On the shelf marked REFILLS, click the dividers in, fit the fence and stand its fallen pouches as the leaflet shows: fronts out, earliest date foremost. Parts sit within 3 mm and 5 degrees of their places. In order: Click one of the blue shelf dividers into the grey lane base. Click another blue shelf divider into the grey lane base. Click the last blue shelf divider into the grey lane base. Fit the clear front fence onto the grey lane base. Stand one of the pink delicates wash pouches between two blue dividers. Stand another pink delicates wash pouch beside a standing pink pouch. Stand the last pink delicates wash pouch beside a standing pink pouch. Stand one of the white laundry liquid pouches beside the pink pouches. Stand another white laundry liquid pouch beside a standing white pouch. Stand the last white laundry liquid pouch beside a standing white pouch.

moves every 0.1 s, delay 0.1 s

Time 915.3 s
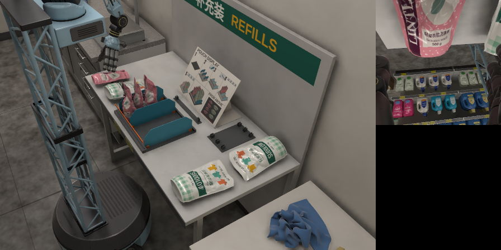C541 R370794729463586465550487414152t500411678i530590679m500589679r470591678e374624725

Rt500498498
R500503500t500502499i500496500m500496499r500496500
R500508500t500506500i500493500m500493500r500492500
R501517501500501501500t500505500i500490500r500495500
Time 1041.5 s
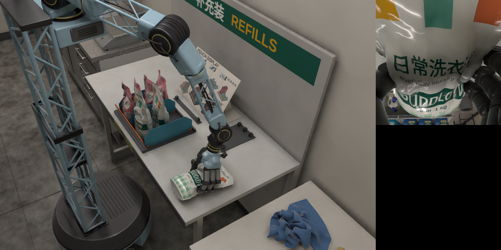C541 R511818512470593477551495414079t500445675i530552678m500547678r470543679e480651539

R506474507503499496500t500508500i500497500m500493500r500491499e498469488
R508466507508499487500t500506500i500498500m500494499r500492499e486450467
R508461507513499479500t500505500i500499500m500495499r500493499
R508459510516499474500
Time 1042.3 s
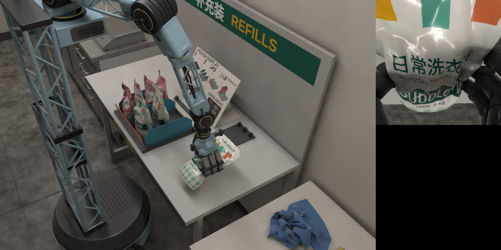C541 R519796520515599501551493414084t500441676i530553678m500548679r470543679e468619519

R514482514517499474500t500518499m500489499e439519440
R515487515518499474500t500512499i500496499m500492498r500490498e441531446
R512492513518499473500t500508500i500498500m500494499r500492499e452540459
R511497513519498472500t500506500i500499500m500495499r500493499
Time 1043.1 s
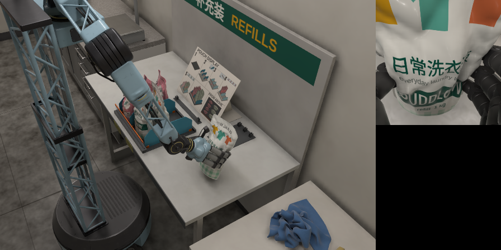C541 R530790530572557540551495414083t500441676i530552679m500547679r470542679e435644492

R501512502515499478500t500515499i500495499m500491498r500489498e495565514
R501513502511499483500t500518499i500493499m500490498r500488498e500555517
R500513503508500489500
R500510502t500513500i500496500m500493500r500490499
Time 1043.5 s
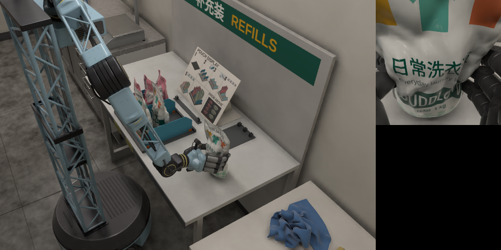C541 R532795532583526549552496415079t500443676i530551678m500546678r470541679e432668496

R499507501t500509500i500498500m500494500r500492499
Rt500507500i500499500m500495500r500493499
R500500500500500499500t500506500i500499500m500496499
Rt500506500i500499500r500494499
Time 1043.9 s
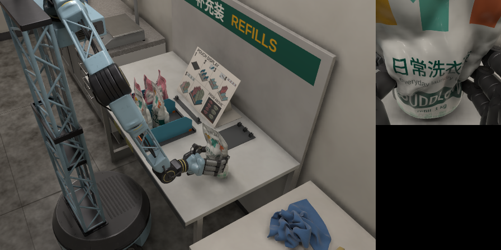C541 R532798532584520550551497414079t500443676i530552678m500546679r470541678e431676498

Rt500506500i500499500
Rt500509500i500498500r500493499
Rt500512500i500496500m500492499r500491499
R499499500t500516500i500494500m500490499r500489499
Rt500518499i500493499
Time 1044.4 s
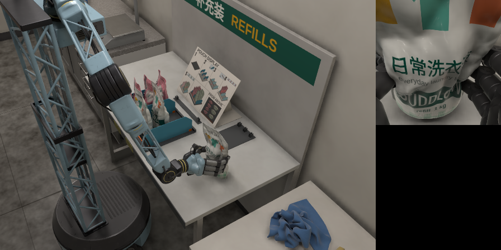C541 R532798532584520550551496414083t500441676i530553678m500547678r470542678e431676499

Rt500516499
Rt500512500i500496500m500493500r500491499
Rt500508500i500498500m500494499r500493499
Rt500507500i500499500m500495499
Rt500506500i500499500m500495499r500494499
Rt500506500i500499500m500495500
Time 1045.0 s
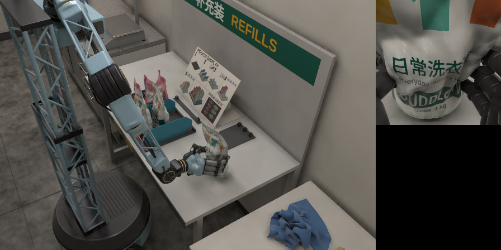C541 R532798532584520550551496414082t500442676i530553678m500547678r470541678e431676499

Rm500495500r500494500
R500501501t500509500r500493500
Rt500503502i500503501m500500501r500500502
Rt500486504i500517503m500518503r500520504
Rt500471502i500532501m500535501r500539501
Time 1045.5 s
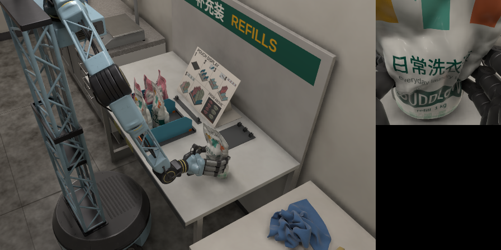C541 R532798532584520550551496414090t500438676i530557679m500551680r470546680e431676499

Rt500472499i500525499m500535497r500541497
Rt500479496i500518497m500524496r500530495
Rt500490496i500509497m500510497r500512496
Rt500497499i500505499r500502499
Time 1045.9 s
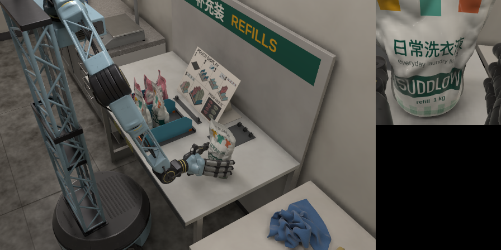C541 R532798532585520550551496414152t500408676i530588679m500590678r470591679e431676499

Rt500500499
Rt500501500
hold
R499499500
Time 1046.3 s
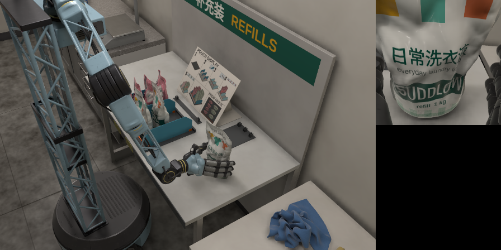C541 R532798532584520550551496414152t500408676i530591678m500591678r470590678e431677499

hold
R499500501
hold
R499500502
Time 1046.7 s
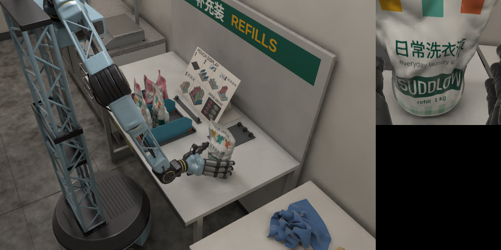C541 R531798532584520550551496414152t500408676i530591678m500591678r470590678e431676499

hold
R499499501
R500499501
hold
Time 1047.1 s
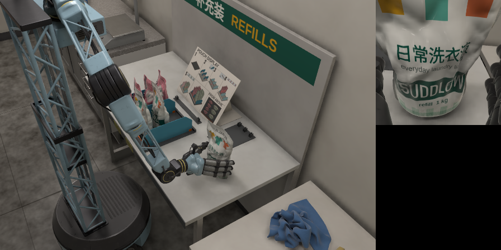C541 R531798533584520550551496414152t500408676i530591678m500591678r470590678e431676499

R499500501
R497499499
R494498497
R491496495
